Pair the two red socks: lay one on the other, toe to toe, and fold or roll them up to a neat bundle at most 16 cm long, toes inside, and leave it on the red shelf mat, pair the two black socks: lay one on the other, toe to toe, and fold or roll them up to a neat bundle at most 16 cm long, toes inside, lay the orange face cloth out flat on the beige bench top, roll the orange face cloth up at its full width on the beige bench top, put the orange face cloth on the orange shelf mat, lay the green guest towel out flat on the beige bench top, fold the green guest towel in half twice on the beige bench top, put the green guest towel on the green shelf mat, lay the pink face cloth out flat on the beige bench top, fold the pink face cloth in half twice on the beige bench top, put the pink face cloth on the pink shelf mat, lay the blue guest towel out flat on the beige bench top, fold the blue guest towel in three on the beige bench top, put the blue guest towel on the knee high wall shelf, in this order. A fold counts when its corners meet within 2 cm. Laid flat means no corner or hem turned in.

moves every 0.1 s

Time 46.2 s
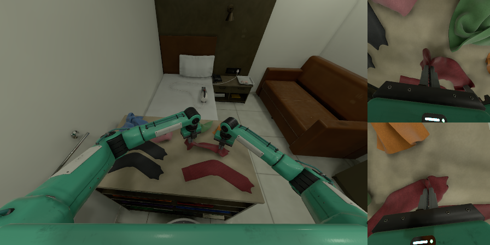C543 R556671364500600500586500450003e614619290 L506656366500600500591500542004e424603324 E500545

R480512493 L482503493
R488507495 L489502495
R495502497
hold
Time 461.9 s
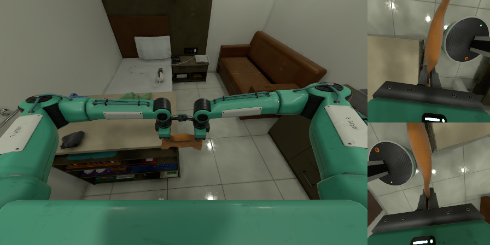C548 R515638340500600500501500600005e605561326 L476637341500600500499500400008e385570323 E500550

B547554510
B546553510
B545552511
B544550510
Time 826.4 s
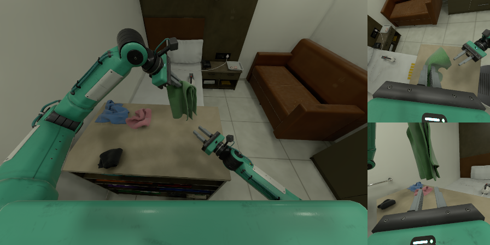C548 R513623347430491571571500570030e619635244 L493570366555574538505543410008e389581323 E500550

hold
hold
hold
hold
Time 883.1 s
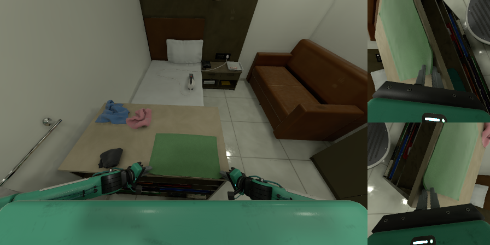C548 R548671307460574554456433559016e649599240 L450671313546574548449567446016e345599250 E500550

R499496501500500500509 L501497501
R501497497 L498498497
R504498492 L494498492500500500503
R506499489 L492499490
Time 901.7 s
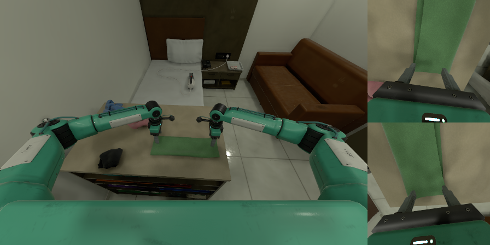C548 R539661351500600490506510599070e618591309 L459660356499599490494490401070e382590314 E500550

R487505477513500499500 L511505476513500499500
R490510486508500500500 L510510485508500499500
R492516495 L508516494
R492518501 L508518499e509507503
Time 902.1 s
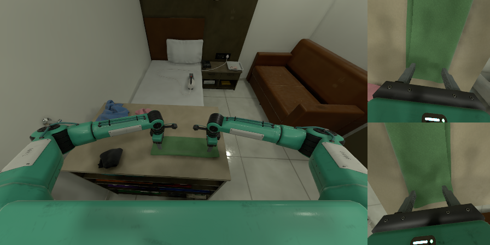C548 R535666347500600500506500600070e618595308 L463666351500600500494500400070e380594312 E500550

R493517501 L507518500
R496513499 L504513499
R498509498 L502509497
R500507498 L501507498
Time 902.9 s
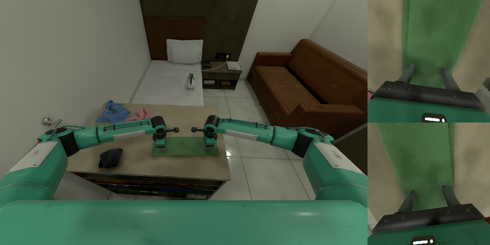C548 R533672352500600500495500600070e614598309 L465672349500600500504500400070e382598312 E500550

R501503521501486500500 L502503486500486500500
R500503521501486500500 L503503485499486500500
R499503520500486499500e489494511 L504502484499486500500
R498503521500485499500 L506502485499486500500
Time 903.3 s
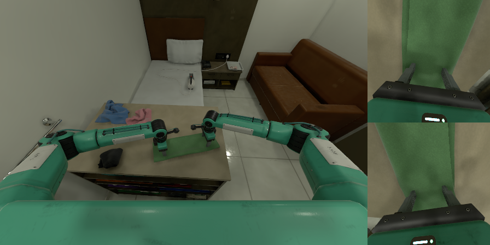C548 R533672360500600500475500597070e611595313 L467672343500600500525500403070e382601309 E500550

R497503521501485500500 L506503486499485500500
R497503520501486500500 L507503486500485500500
R496503519500486500500 L508502486500486500500
R495503519500486500500 L509503487499486500500
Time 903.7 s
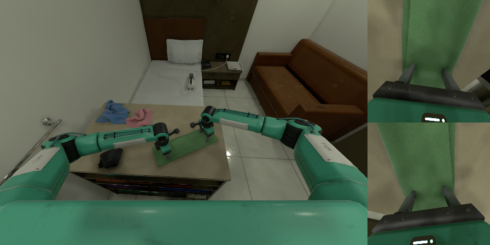C548 R531672369500600500455500589070e606593317 L470672338500600500545501411070e383604308 E500550

R494503519501486500500 L510503487499486500500e507507500
R493503518501486500500 L511503487499486500500
R492503517500486500500 L512503488499486500500
R491503517500486500500 L513502489500486500500
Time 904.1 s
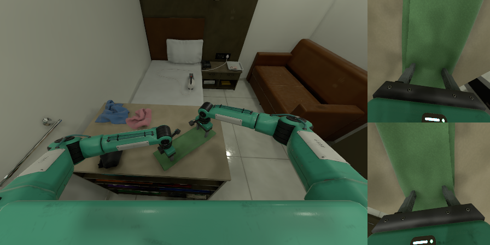C548 R528672376500600500438500578070e600592321 L474672334500600500562500422070e385607308 E500550

R490503516501485500500 L513503489500486500500
R489503514501485500500 L513503488499486500500
R488503512500486500500 L513502487499486500500
R487503511500486501500 L513503488500486500500
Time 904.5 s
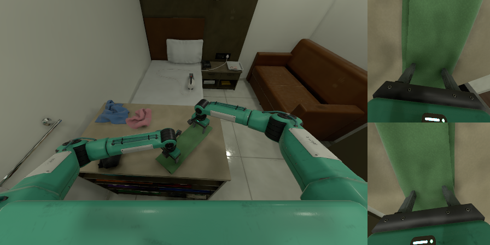C548 R523672382500600500423500563070e592592324 L480672329499600500577500436070e390611307 E500550

R487503510501486501500 L513503489500486500500
R485503508501486500500 L514503489499486500500
R485503507500485500500 L515503489499486500500
R484503507500485500500 L515502490500485500500
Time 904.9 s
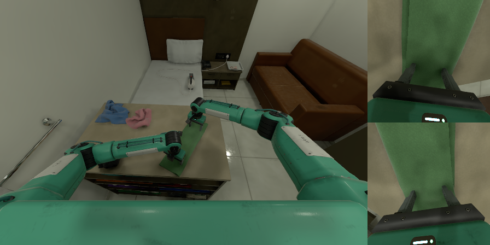C548 R517672386500600500411500546070e586592327 L486672326499600500589500454070e395616306 E500550

R484503506500486500500e480498506 L516502491500485499500
R484503505500486500500 L516502492500486499500
R483503505500485501500 L516503493500486500500
R483503504500485501500 L517503494500486500500
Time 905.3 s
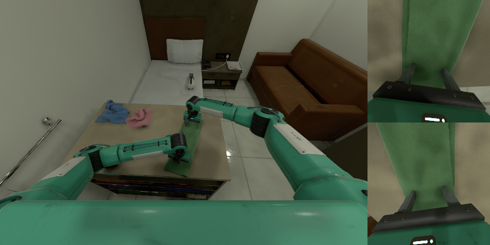C548 R511672389500600500403500526070e578590329 L492672323500600500596500473070e401621305 E500550

R483503502501486500500 L517503495499486500500e517508499
R483503501501486500500 L517503496499486500500
R485503501500487500500 L516503496500487500500
R490503500500491501500 L511503497500492500500
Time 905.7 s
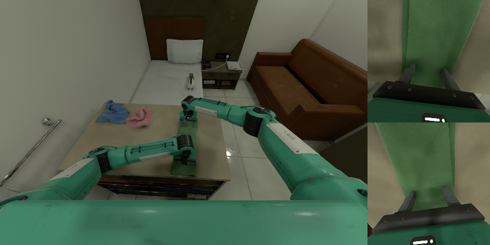C548 R504672390500600500400500508070e571590330 L499672321500600500600500492070e408624304 E500550

R496503499
L501503499500499499500
hold
R499503498 L500503498
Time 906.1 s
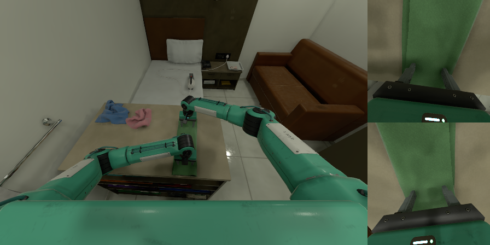C548 R504672390500600500400500506070e571590330 L499672321500600500600500493070e408625304 E500550

R498503494 L500502494
R498503489 L500502490
R499503487 L499503487
R500503486 L499503486
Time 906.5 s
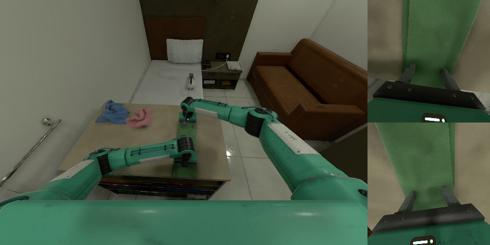C548 R503672387499600501400499506070e573591329 L499672318500600500600500494070e408626302 E500550

R500503486 L499502486
R499503487 L499502487
R500504491
hold
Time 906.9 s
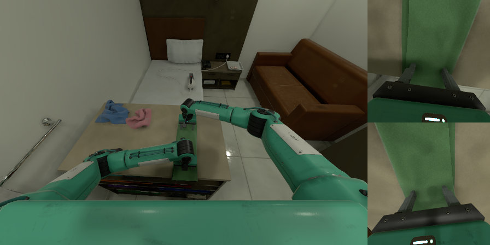C548 R503672383499600501400499506070e575591329 L499672315500600500600500494070e407627301 E500550

R501503497
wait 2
R500492497 L499492497
R500481497 L499481497
R501475496e505487504 L499476499
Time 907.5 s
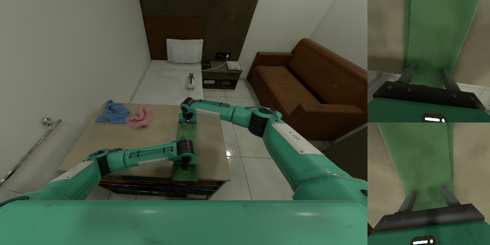C548 R503670382499600501400499506070e577589329 L499670314500600500600500494070e408626302 E500550

R502476493500501500500e508487503 L498477498500501501500
R504480487499507502500e515493500 L496481497502507501500
R507486481498514504500e522499495 L495486496504514502500e496488512
R510489477499517505500 L493490496504517502500
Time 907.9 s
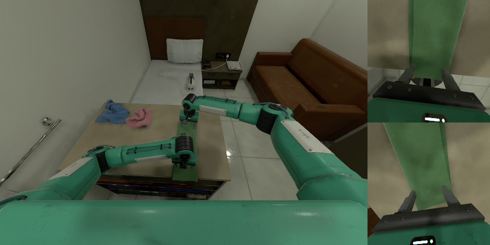C548 R504661379497600500401497513070e584585329 L498661313500600502599501486070e407622306 E500550

R510491474499518505500 L491492495504517503500
R510492473498518505500 L490493495505517503500
R510492473498517505500 L491493495505517502500
R510492473499517505500 L491493495504516502500
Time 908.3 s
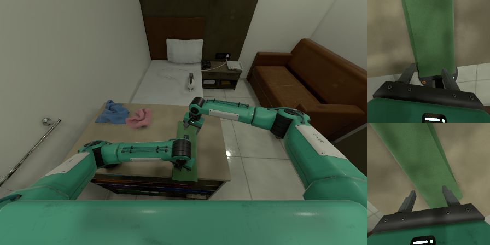C548 R509657366489599500410490542070e597587324 L493657311497599510591507459070e404618309 E500550

R510492473499517505500 L491493495504517502500
R510493472498517505500 L491493495505517502500
R510493472498517505500 L491493495505517502500
R509493473499517505500 L491493495504517503500
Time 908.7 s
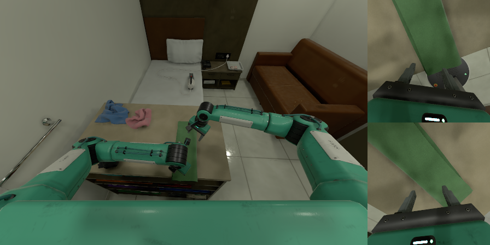C548 R514654355482598503425484564070e609589317 L489654310498598518577513438070e400613311 E500550

R507494474499517505500 L492495495504516502500
R505497474501515505500e518503486 L494497495506515501500e492488505
R503499474504512505500 L495499495508515500500
R500500475506511505500 L496500495508515500500
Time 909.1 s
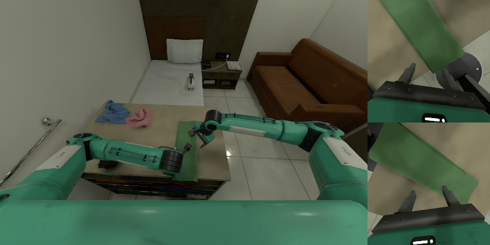C548 R516652344475596510443477579070e618591310 L487653308501596527560521423070e396608313 E500550

R499501475506511505500 L497501494508514500500
R498501475506511505500 L498502495508514499500
R499502474506511505500 L497502495508514499500
R499502474506510506500 L497502495508514499500
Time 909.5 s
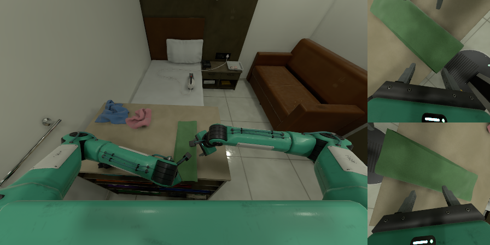C548 R516653335471593522457467584070e622596302 L486654306508593536545529415070e392606313 E500550

R499503475506510506500 L497501495508515499500
R499503475506511505500 L497501495508515500500
R498502474505511505500 L498501495508514499500e490490499
R498501474506511505500 L497502495508514499500
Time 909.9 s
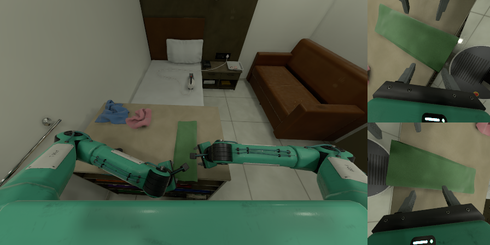C548 R515654323468588536476456586070e625604294 L485655304519587545524540412070e388603312 E500550

R499502474506511505500 L497502495508514499500
R499502474506511505500 L497502495508514499500
R499501476506511505500 L498502495508515500500
R498503477506511506500 L498503495508515500500
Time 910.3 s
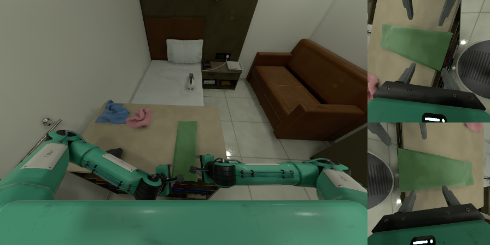C548 R515655313468581549494447585070e625614285 L484656303530581550505551414070e382600310 E500550

R498505477507510505500 L499505495509513499500e490494497
R497509478510506503500 L500508494511508498500
R495512481513501501500 L501511494513504498500
R494515483515499500500e496514481 L501514493514502498500
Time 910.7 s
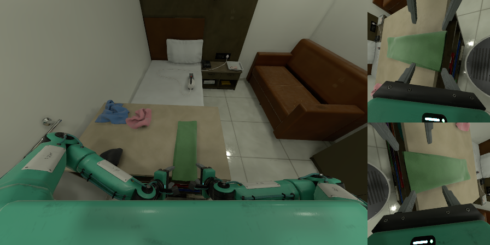C548 R514659304469572563504435576070e623623274 L484659301539572558495564424070e380602307 E500550

R494516485515499500500 L502515492515501498500e502528480
R494518488515499500500 L502517495515501498500e499530474
R495520491514499501500 L502518498514501498500
R497521498511499500500 L501519504510500499500
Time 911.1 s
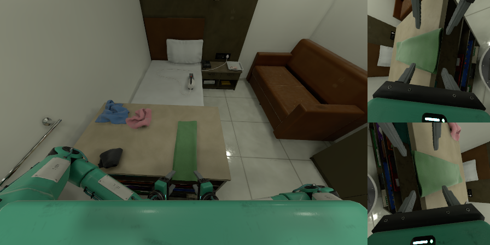C548 R511667299468556576504420560070e620628267 L484667299542557571496579439070e381613299 E500550

R499520507507499500500 L502519510506500499500
R500516515 L502517516503500500500
R501512518 L501513518501500500500
R501506512 L501506512
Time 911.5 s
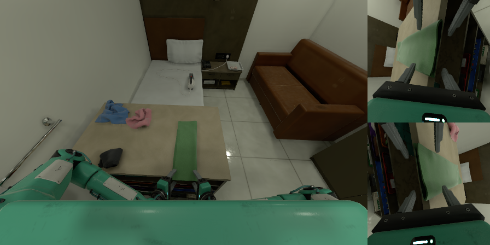C548 R511674304467551579503417555070e620629267 L485674305542552574496583444070e382615298 E500550

hold
R500499499
hold
R500499499500500500491 L499499499500500500491
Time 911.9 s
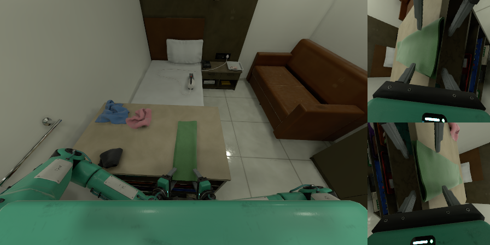C548 R511675305467552579503417555070e620629267 L485675307542552574496583444070e382614299 E500550

R500497499 L499497499e501497503
R500495498500500500491 L499495497500500500491
R500494497 L500494497
R499494496500500500492 L500494497500500500492
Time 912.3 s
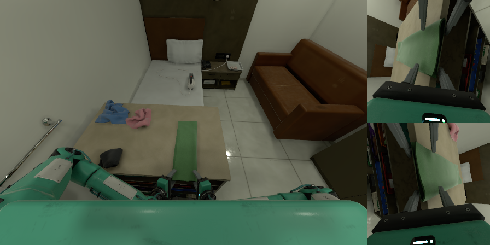C548 R511673305467552579503417556052e620628267 L485673306542552574496583444052e381614299 E500550

R499495496 L500495497
R500497497500500500492 L500496497500500500492
R500497497 L500497497
R500497497501500500494 L500497497501500500494
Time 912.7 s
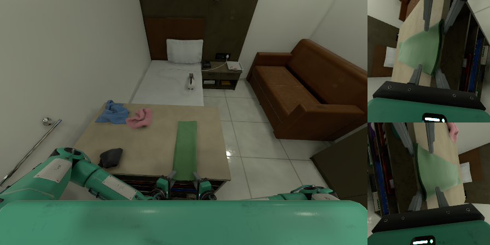C548 R511672304467552579503417556036e620628267 L485672305542552574496583444036e381614299 E500550

R499498497 L500497497
R499498497500500500494 L500498497500500500494
R500498497 L500499497
R500499497 L499499497
